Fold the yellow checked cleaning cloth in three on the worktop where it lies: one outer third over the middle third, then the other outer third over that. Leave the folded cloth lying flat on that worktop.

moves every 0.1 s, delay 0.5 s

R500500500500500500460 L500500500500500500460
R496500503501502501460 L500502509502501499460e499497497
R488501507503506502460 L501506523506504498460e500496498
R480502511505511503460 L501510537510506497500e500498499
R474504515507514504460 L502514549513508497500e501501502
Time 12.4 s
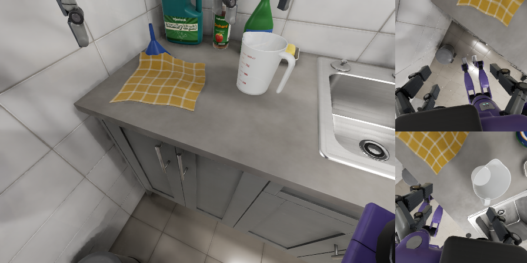C551 R527530352500600500593500537128e594506317 L443527304500600500593500537128e383504260

R472505517508516505460 L502515555516509496460e500508504
R471506517509517506460 L503515556517509496460e499515506
R470507517509518508460 L503515555518509497460e500518508
R470509517508518509463 L503516556519510498463e500520508
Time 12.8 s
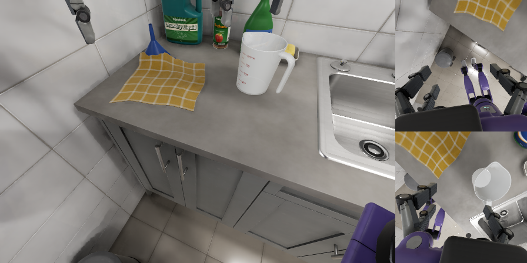C551 R523530354498600503595501531106e593506318 L444528310502600505594496533128e383503259

R470512518508519510500 L503516556521510498500e498521505
R469514519509520511500 L503516556522510498500
R468517518509520512500 L504516555523510499500
R468520519509521514500 L504516555524510500500
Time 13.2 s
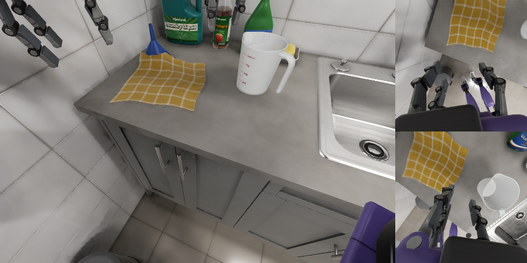C551 R511532361493598516600506507034e587507322 L445535334509596526597485519088e383506262

R467524520509523517500 L505516555527511501500
R466529520509524519500 L506517555529511502500
R466534519509523521500 L505517551530509503500
R467537519508523523500 L506516547531508504500
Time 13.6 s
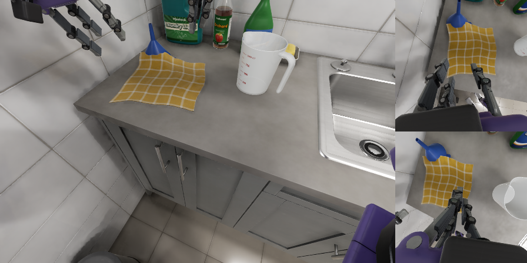C551 R497538369485594532595522479005e582509325 L446542358518584551598481498051e384515265

R470541518508523525500 L507516540525506503500
R472545517508521526500 L507516533513503501500
R477542513506515521500 L506512525
R484533508503508512500e492525502 L505508517
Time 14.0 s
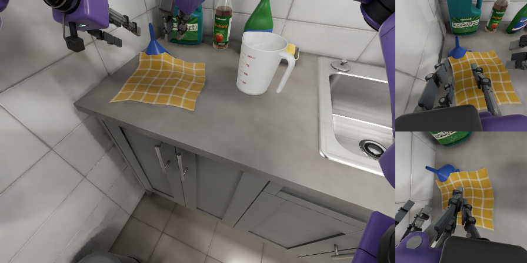C551 R483549378477584550574548453005e577516329 L448549382526560576596488476051e384528268

R491519504 L503505509
R497508501
hold
hold
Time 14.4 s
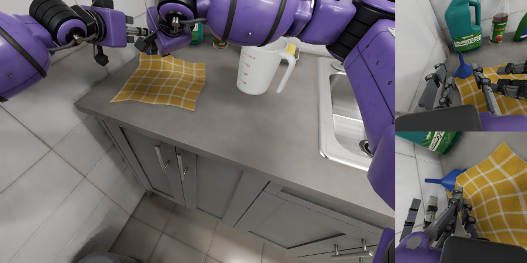C551 R470567385469568567535573442005e573530332 L451556399531538587594500467051e388542272

R500501501 L500500501500500500497
R498508505 L501502505
R496516508 L504504510500500500493
R496520509 L506507517
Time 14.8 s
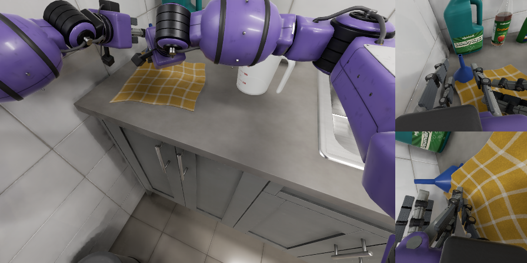C551 R466574387468565569527576442005e570538333 L452558402531538587594500467051e392543275

R497519508 L507508520500500500491
R497516505 L507508520
R499511503 L506508518500500500490
R500510501 L505506514
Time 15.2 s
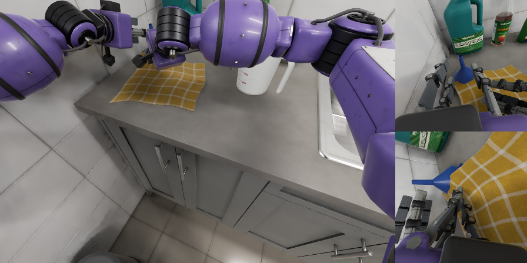C551 R466577389468565569527576442005e570538333 L452558404531538588594500467050e392543276

R500509501 L503504510500499500478
R500508500 L501503506
R500509500499500500497 L501503503500500500500
R500509500
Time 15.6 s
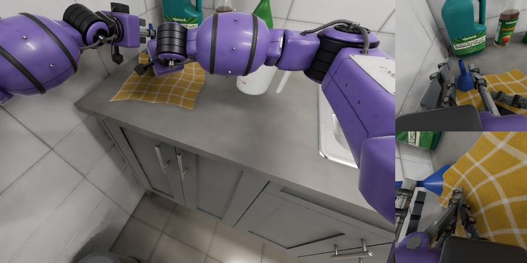C551 R464584391468564570527577442004e567543333 L456562412531538587594500467036e399544282

R500510500499500499500
R500510500499500499507 L500507502
R500511500498500499500
hold
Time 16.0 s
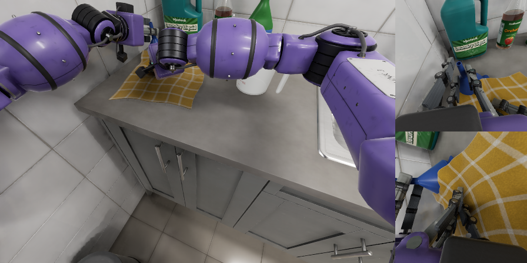C551 R464585392467563570527577443004e567544333 L456562416530537588594501467021e403544285

hold
hold
hold
hold
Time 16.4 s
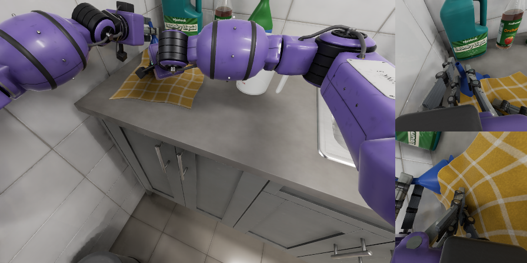C551 R464585392467562571526579444000e567545333 L457561416530537588594502467020e403543285

hold
hold
hold
hold
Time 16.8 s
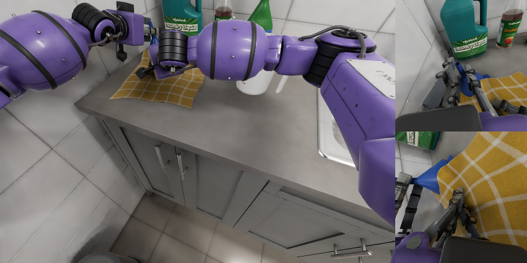C551 R464585392467562571526578444003e567545333 L457561416530537588594502467020e403543286

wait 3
R500512500 L500505502
R500513500 L500502502
L500495503
L499487504
L499480506
L500479508
L501478510
L501478512
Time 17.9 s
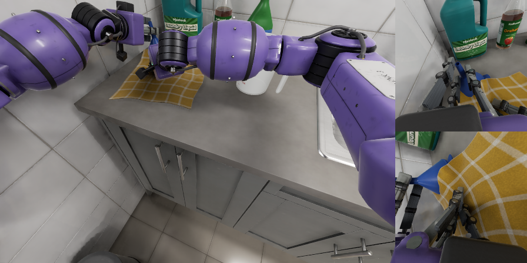C551 R464585392467562571526578444003e567545333 L457561416530537588594501467020e403543286

R502512496 L500479511
R504511490 L500483509
R505509483 L500489506
R507507479 L500495504
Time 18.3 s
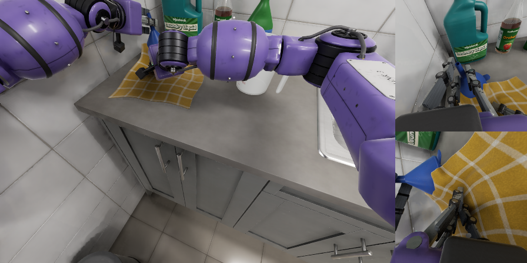C551 R464585392467562571526579444003e567545333 L457554417531538587594500467020e405538287

R508507476e509496498
R508506475 L500501501
R508506475
R508507477
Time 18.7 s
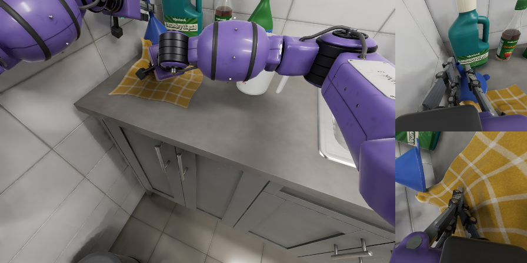C551 R465585391467562571526579444003e568545333 L457546421531538587594500467019e408534289

R506507483
R504507488
hold
R502506497
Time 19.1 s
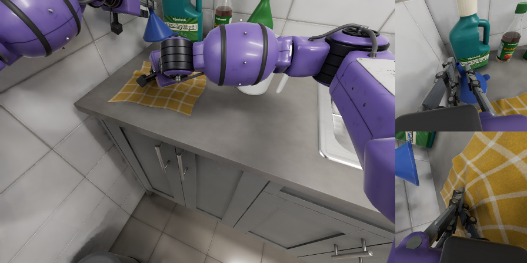C551 R468585381467563571526578443003e572544332 L457544422531537588594500467019e409533290

hold
hold
hold
hold
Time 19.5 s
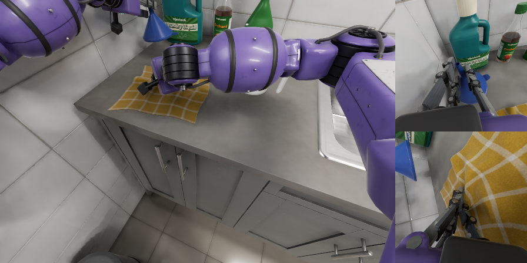C551 R470585374467563571526578443003e574544331 L457544422530537588594500467019e409533290

L500501501
hold
L500501501
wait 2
R501501499 L500510499
R501494499 L500520497
R502485497 L499527495
R503477495499500499534 L499528494
R506474492498498496500 L499527495
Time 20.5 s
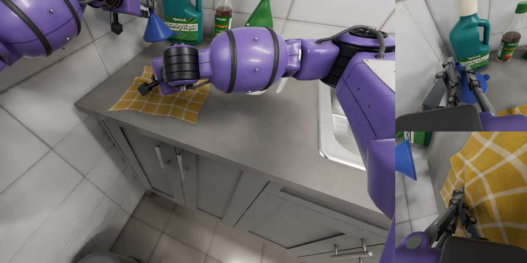C551 R470585373467563571527578443003e575544331 L457544422530537588594500467019e409533290

R510474492496495492500 L499524497500500500514
R515475495493491487500 L501517498500500500506
R520477498490488482500 L501512499500500500526
R525481502488486481500 L500509500
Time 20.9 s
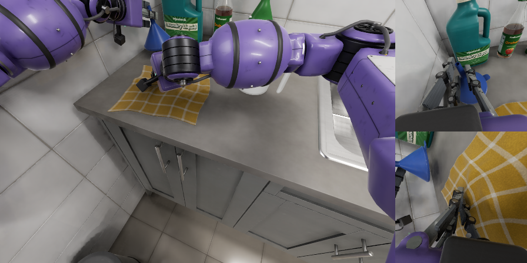C551 R471581372468564570527577442003e575542331 L457553420530538588594500467019e408537288

R527486506487484482500 L499509500498500499529
R529492510487484483500 L499504501
R530495512487484485500 L499500500500500500500
R530500512487483486500 L499498495
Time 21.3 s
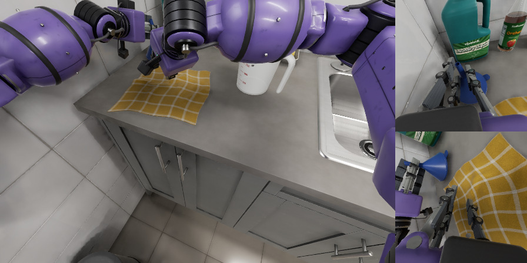C551 R476570369472574561544567440038e577532330 L457561419530537588594501467019e406542287

R529505513487482487500e499494501 L497495490
R527510513486482487500 L493491481
R525513512486482488500 L491487472500500500490
R520519510486482490500 L494486463
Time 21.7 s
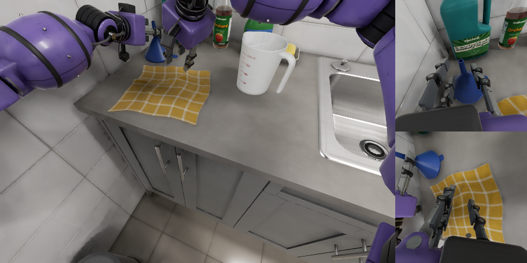C551 R488564372481590540573540444038e580523328 L457564419531538587594500467049e406543286

R516523508487483492500 L501488456498500500500
R511524505492490495500 L511493450489500502500
R506520503 L520497446480500505500
R503512501501500499500 L528500445476500506500
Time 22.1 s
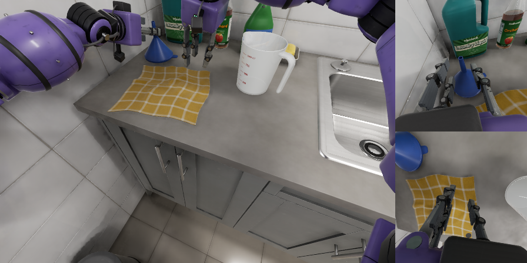C551 R500567378492598516591514461038e580521329 L455561412530537588595500467049e401543283

L532504446476499506500
L533507448477499506500
L535510450477499506500
L537512451477499506500e526485522
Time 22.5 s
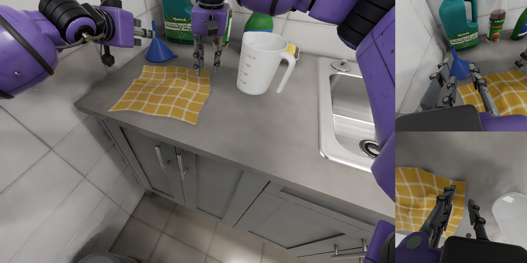C551 R507576381500600499598500478038e575524331 L457556392529547584595499468039e390541274

R500500500 L538514452477499507500e531497525
L538517453476499507500e537507528
L537521455474498508500e543511529
L534526459472498509500e548514528
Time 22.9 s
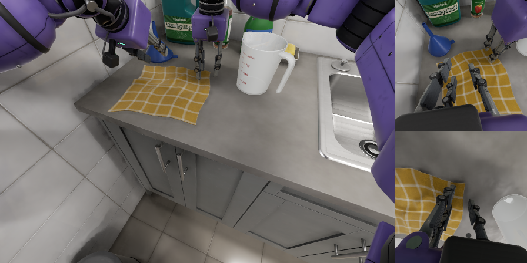C551 R507578381500600500598500478038e575525331 L470558369522574564596497471039e392529276

L530528466473498509500e548514524
L520528477480498507500
L510523488488499504500
L503513495494500501500
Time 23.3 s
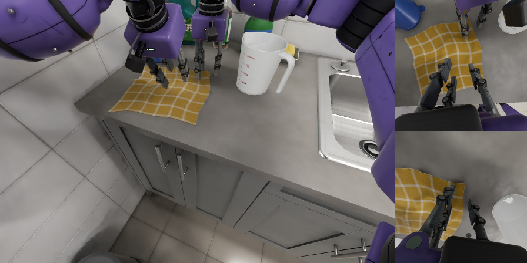C551 R507578381500600500598500478038e575525331 L485565349512593535597497475039e404527286

L501504498
L501500499
hold
hold
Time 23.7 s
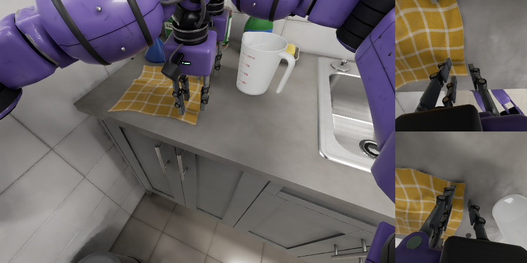C551 R507578381500600500598500478038e574526331 L496576336500600503598500479039e422533295

hold
hold
hold
hold
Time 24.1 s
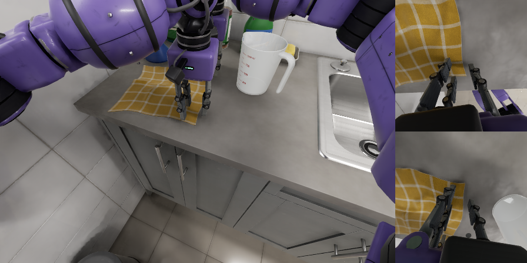C551 R507578381500600500598500478038e575525331 L497578335500600500598500478039e424534296

R500502501500495500500 L499502501
R500504503500491500500 L499504502e499494500
R500505503500489500500 L499505503500500501500
R500506503500490500500 L499505503
R500508502500494500500 L500507502
R500509500500498500487 L500508501500500500487e500499500
R500506500 L500506500e499496500
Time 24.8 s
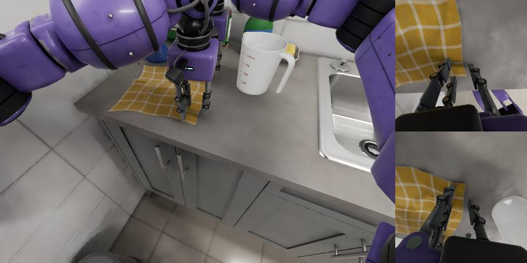C551 R507579381500600500599500483038e575526331 L496579336500600500598500478039e424534296

R500503500500500500474 L500503500500500500474
R500504500
R500504500500500500466 L500504500500500499461
R501504500
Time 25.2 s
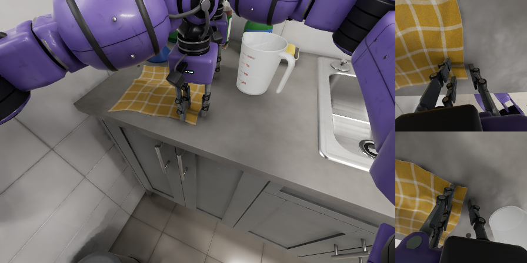C551 R507582382500600500600500495038e574527332 L496582337499600500598501478039e424534296

L501504500
R501502500
L500502499
hold
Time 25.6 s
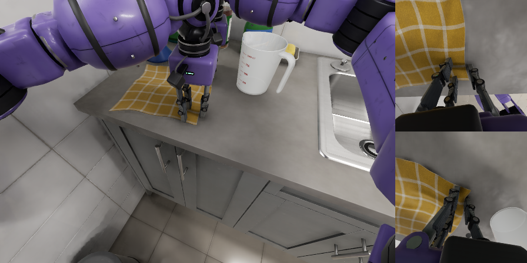C551 R507582382500600500600500495009e574527332 L496582337499600500598501478025e424532296

hold
R500501501 L500501499
R500498501 L500498499
R501487502500503500500 L500488499
R500475502500506500500 L500476499e503496501
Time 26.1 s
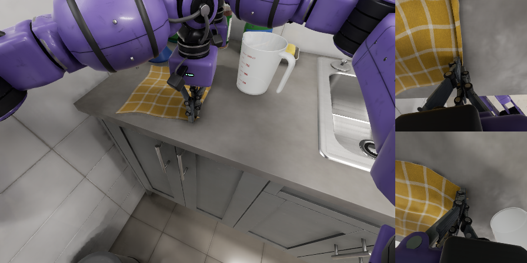C551 R507583382499600500600501495000e575528331 L496583337500600501598500478000e423533296

R500469501500507500500 L500469498e506497502
R500470501500508500500 L501471498e508498503
R500477501500508499500 L501478499e508500503
R500486501500507499500 L500487499e505502502
R500493501501504500500 L500494499e503502501
hold
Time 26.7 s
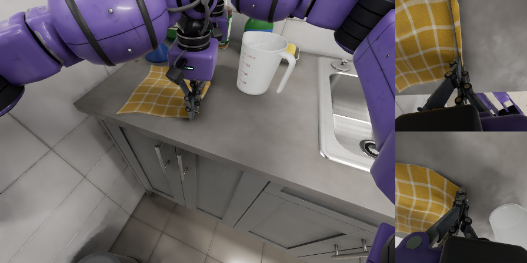C551 R507578382499600500600501490000e574526331 L496578337500600501598500478000e424531296

hold
hold
R494501503 L492501502e494495498
R488502504 L485502504e490493497
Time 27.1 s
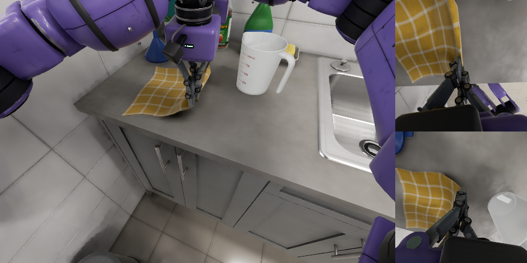C551 R507568382500600499598500480000e572522332 L496568337500600500598500478000e426531297

R484505506 L480505505e484495494
R483509506 L478509505e482497493
R482513506 L477513505e481494492
R483516506 L477516505e482495492
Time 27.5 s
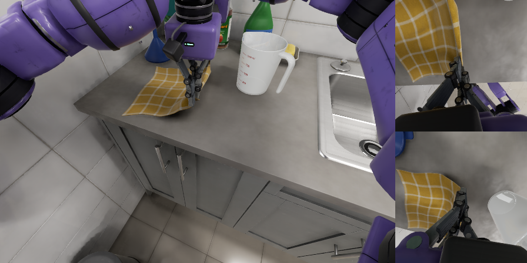C551 R507568382500600500598500479000e573522332 L497568337500600500598500478000e426532297

R485515505 L480516505
R488514504 L484515503
R492512503 L489512502
R495509502500500500520 L492509501500500501520
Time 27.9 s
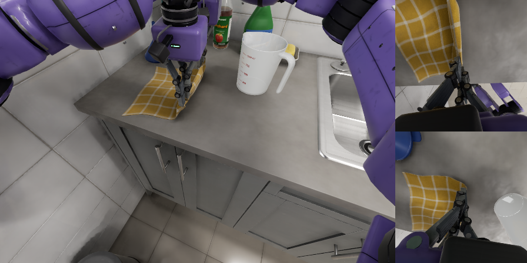C551 R501570384500600500598500479000e567523334 L489570339500600500598500478000e420529295

R497506502 L495506500
R498503502501500500540 L496503500499500500540
R498502501501500500540 L497502500499500500540
R497502500500500500540 L496501500500500500540
